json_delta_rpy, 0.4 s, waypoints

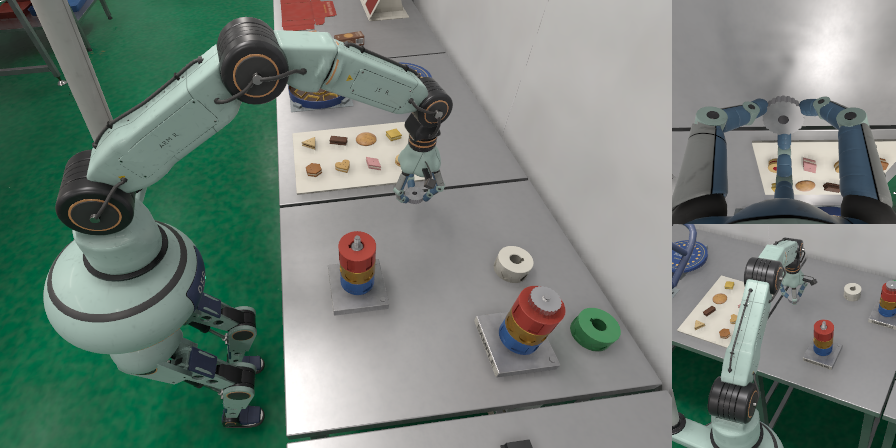R 611 95 82, 1 0 -100, -85 52 0, 40, tips 0 -29 145, 24 14 145, -23 14 145. Base. Camera 365 -561 760, 5 65 -76, 99 -12 -4

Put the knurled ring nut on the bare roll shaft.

{"arm": {"position": {"x": -49.1, "y": -55.8, "z": 74.6}, "rotation": {"roll": -0.3, "pitch": 0.3, "yaw": 1.3}, "grip": 0.18, "thumb": {"thumb_x": 0.0, "thumb_y": 21.9, "thumb_z": -10.0}, "index": {"index_x": -26.5, "index_y": -15.9, "index_z": -14.9}, "middle": {"middle_x": 26.5, "middle_y": -16.4, "middle_z": -15.5}}, "base": {"forward": -0.2, "left": -0.1, "turn_left": 0.0}}
